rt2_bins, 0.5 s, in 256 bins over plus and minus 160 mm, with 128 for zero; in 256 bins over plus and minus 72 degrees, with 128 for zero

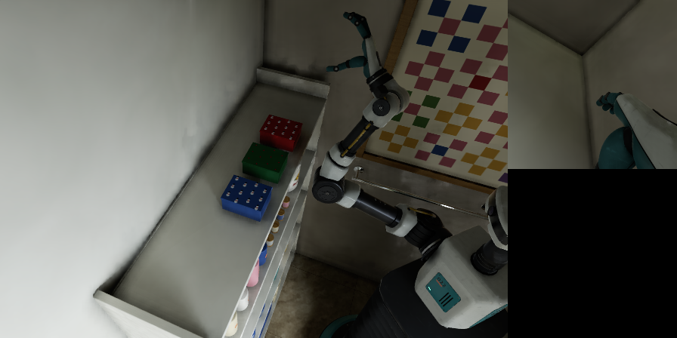R 179 -588 1782, 58 -81 -3, -40 -32 86, 96, tips 15 -24 116, 21 118 117, 4 118 118, -13 119 114, -28 115 94. Camera 738 143 2274, -26 -60 -75, -92 39 1

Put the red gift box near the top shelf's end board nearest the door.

0 160 139 56 178 108 126 0 128 128 128 128 128 128 128 128 128 128 128 128 128 128 128
